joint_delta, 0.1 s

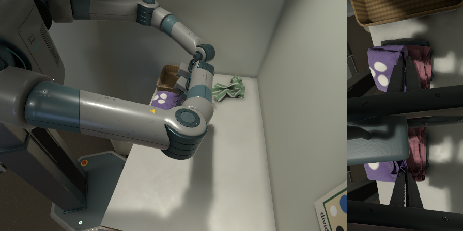R joints 75 23 -92 88 -82 74 -168, 556 -15 103, -28 26 -92, 71 -59 -39, 4. L joints 79 13 -99 73 95 -94 -55, 590 77 100, -34 16 -93, 84 -40 -37, 5. Torso joints 778. Base. Camera 387 -646 772, 15 66 -74, 97 -24 -1

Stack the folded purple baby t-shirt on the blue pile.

R499501501496504501497496 L500496500494500499499495 B500500500
